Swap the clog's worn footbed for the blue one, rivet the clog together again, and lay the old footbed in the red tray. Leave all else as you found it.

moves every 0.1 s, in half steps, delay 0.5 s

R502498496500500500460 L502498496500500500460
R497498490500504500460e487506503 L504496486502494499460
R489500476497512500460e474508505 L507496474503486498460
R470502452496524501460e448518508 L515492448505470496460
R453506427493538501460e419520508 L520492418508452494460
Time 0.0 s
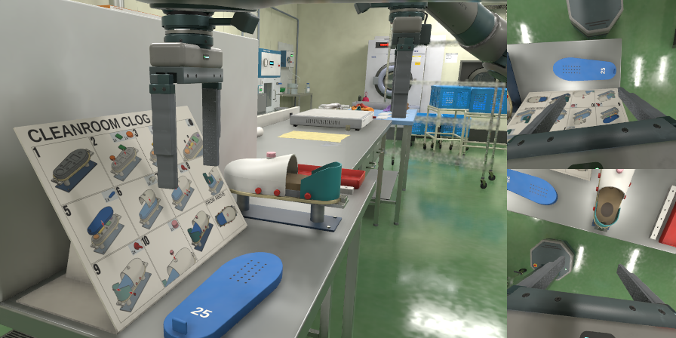C513 R572521453500600500530500595128e644490478 L478537390500600500470500405128e493480306

R439508406490550500477e404514507 L525488396509438493477
R428510389487560500500e396500503 L529488375513428490500
R421512377486566498500e385496499 L533486364514420489500
R417512372486570498500e378496494 L537486356513414487500
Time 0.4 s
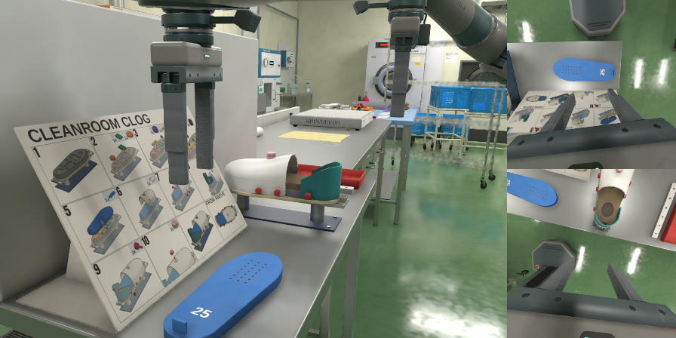C513 R570521449500600498537502593051e640491478 L479537386501600501478501403051e491480301

R417512372484572500500e379492486 L537486356512412483500
R415512373484572500500e376500478 L537486356510414480500
R415514373483570498500e371508469 L537484356510414477500
R414514372482568494500e369514463 L536486355510416474500
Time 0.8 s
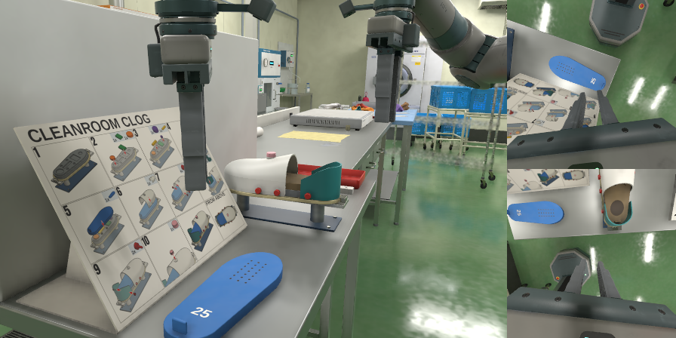C513 R558523431499600492566507575028e621492479 L484535366503599510520509402028e483483276

R413512370481568492500 L535486358510416474500
R413510370481568492500 L533486367510422477500
R414510369481568492500 L529488388508434478500
R416510370481566492500 L519492424506456485500
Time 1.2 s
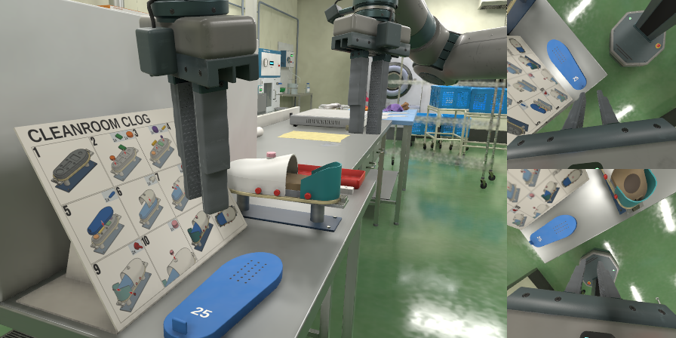C513 R542526409495599485592510539028e598492476 L490533341505598519568511427028e482485245

R420510379481562492500 L510494461
R437510410485548494500 L504498486500492497500
R459508441490532497500 L503498498499498498500
R481504472494518499500
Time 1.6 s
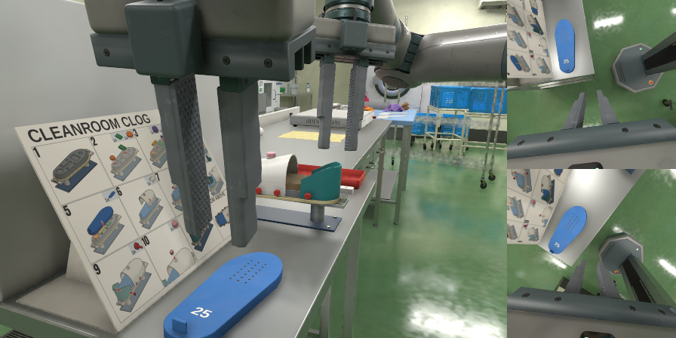C513 R526528386493597477600506497028e575494467 L495531318507595529595503468028e490487216

L504496502
R500498497
hold
hold
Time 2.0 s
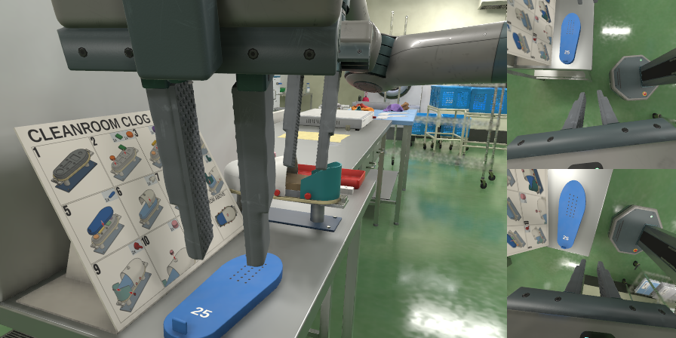C513 R514530369490596472594500466028e560496457 L496530312507595531597500477028e493488210

hold
hold
R504496502 L504498499
R506496501
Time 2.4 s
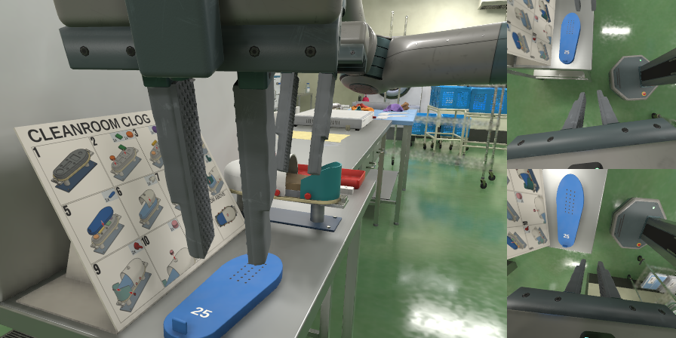C513 R513530367489595471593500463028e559496456 L496530313507595531597500477028e493488210

L504496499
hold
hold
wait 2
B501495499
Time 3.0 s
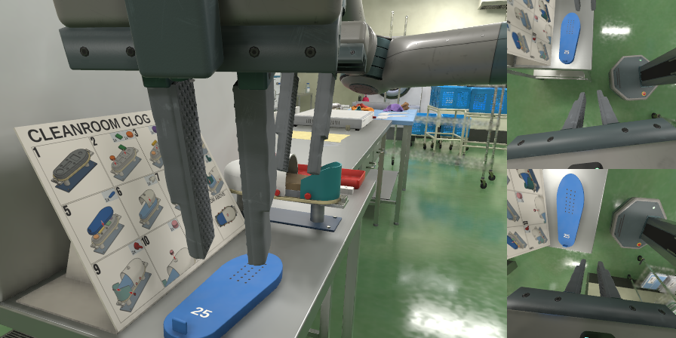C513 R513530367489595471593500463028e559496456 L496530313507595531597500477028e493488210

B502487498
B503479498
R505500509498500501500 B505471497
B506463495
B507456495
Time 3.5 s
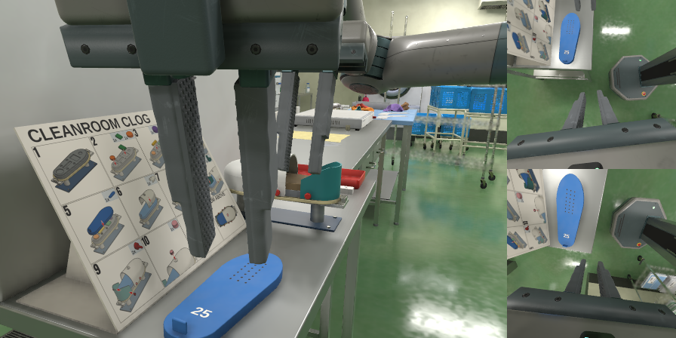C513 R513530367489595471593500463028e559496457 L496530313507595531597500477028e493488211

B508450494
B509444493
R501498502 B509440493
B510436492
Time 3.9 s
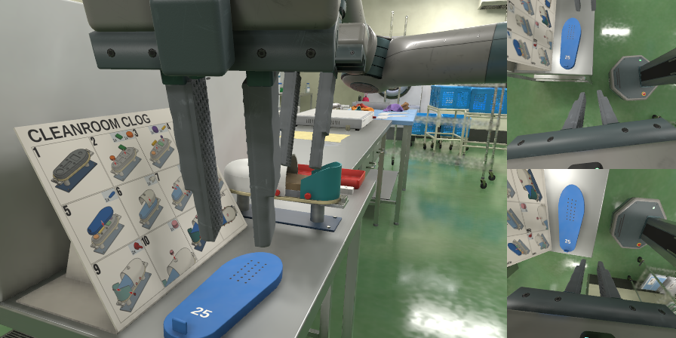C513 R515530378488595472593500462028e563496470 L498530324508595531597500476028e493488225

L504498502 B510433491
B510431492
B511430492
B511431491
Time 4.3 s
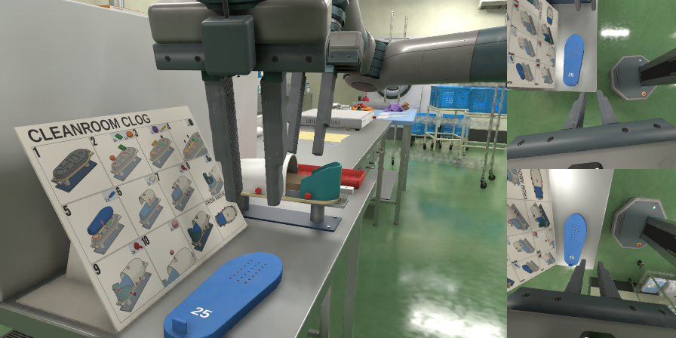C513 R520530403488595472592500460028e570496495 L501530349508595531597500475028e496488250

B510432491
B510434492
B510438493
B509442493
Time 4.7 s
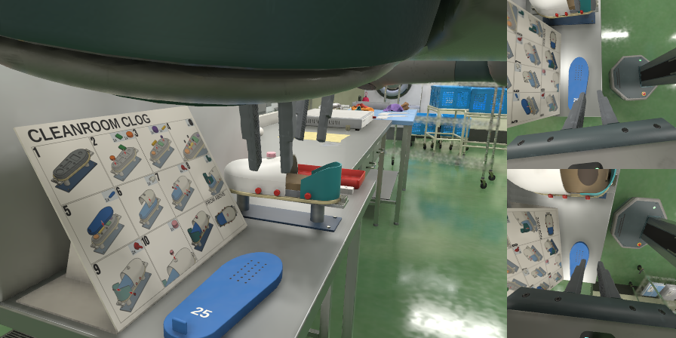C513 R527530435487595472591500458028e579496526 L507530381509595530596500472028e499488283

B508447493
B508453494
B507460495
B505467496
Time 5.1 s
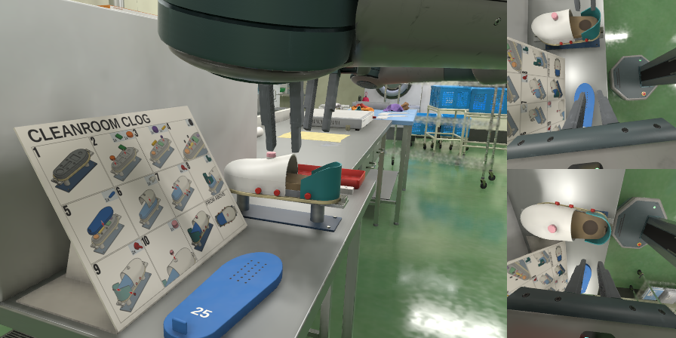C513 R535530467486595472590500456028e589496555 L514530414510595530595500470028e503488315

B504475497
B503483498
B501491499
hold
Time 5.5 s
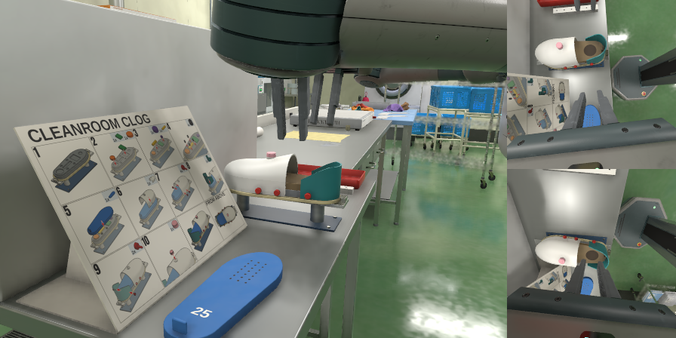C513 R542530491485595472589500454028e597496577 L520530438510595530595500468028e506488338

hold
hold
hold
hold
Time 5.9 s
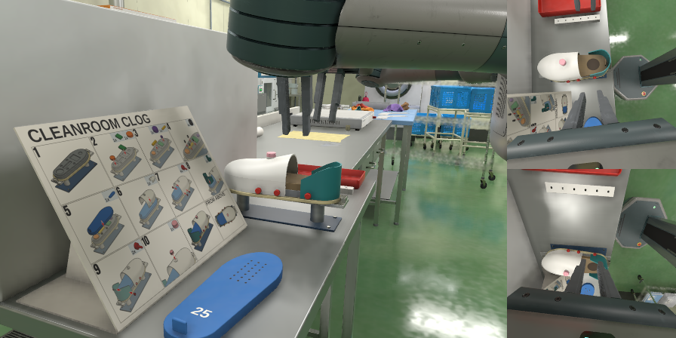C513 R545530502485595472588500453028e600496585 L522530449510595529594500467028e508488347

hold
hold
hold
R493512498 L497512505
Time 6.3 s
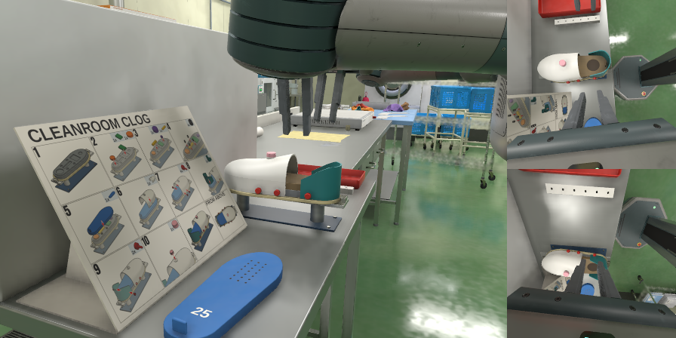C513 R545530501485595473588500453028e600496585 L522530448510595530594500467028e508488347

R483530498 L490530513
R461564495 L478566530
R443594492 L468596543
R433620489 L462622553
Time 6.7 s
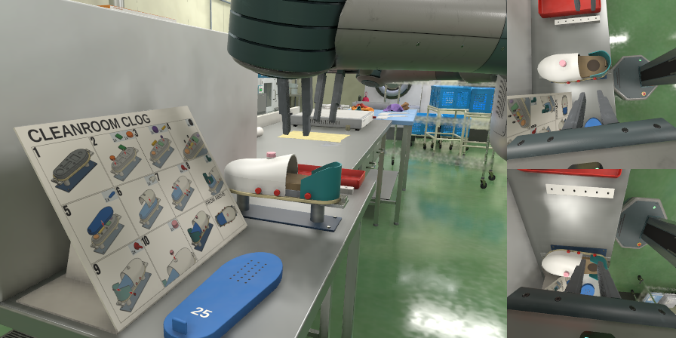C513 R545530502485595472588500453028e600496585 L522530449511595530594500467028e508488347

R432626488 L462628555
R449610487 L475610545
R466582486 L486582531e499544531
R485546491 L495544517e500520516
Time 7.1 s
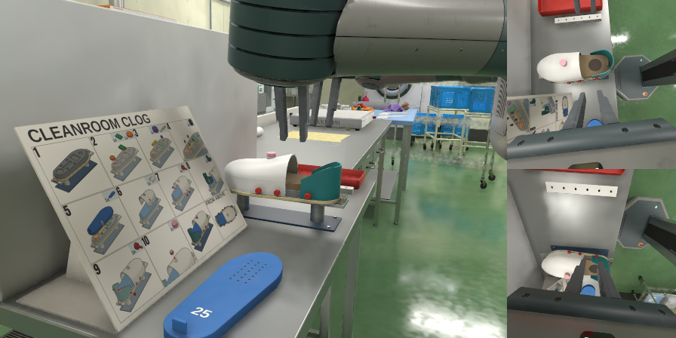C513 R540537501486595472589500453028e598502583 L519537452511595530594500467028e507494351

L501518507
hold
R502498499
hold
